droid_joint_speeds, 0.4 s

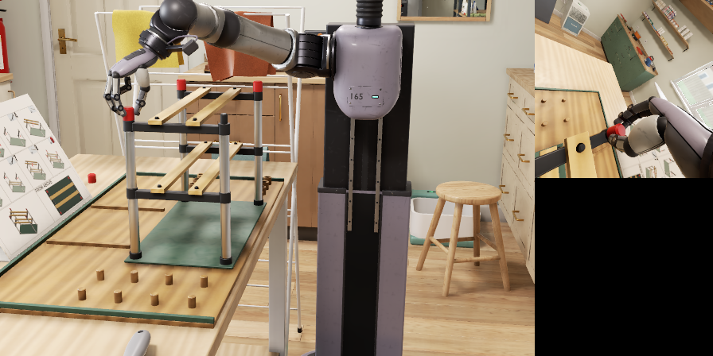R joints 114 41 67 46 -108 -78 61, 642 -418 309, 2 -5 -100, 55 -83 5, 14, tips 12 24 104, 20 50 105, 5 52 105, -8 36 47. Torso joints 838. Base. Camera 1911 52 556, -95 -16 -27, -16 99 0

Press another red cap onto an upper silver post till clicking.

[0.08, -0.03, 0.00, -0.08, 0.03, -0.06, -0.10, 0.68, -0.002, -0.030, 0.005, 0.001, 0.024, 0.002, 0.001, 0.029, 0.005, 0.000, 0.000, 0.000, 0.000, 0.000, 0.000, 0.000]
